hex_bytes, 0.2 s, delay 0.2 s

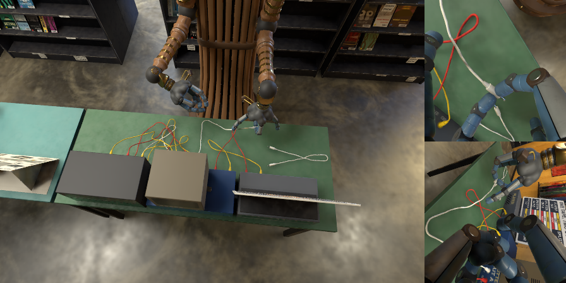R -73 1085 687, 83 40 -39, -17 -49 -86, 0, tips 0 17 153, 17 0 178, 0 -24 111, -17 1 178. L 196 1191 617, -6 99 -15, -4 14 99, 5, tips 0 13 162, 116 0 177, 0 -12 162, -116 0 177. Base. Camera 2061, -2 91 41, 100 3 0

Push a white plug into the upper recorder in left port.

7FE803884800800800FFF8008008008008008008008008008008008008B17C67D589387B943FFF800800800800800800800800800800800800800800800
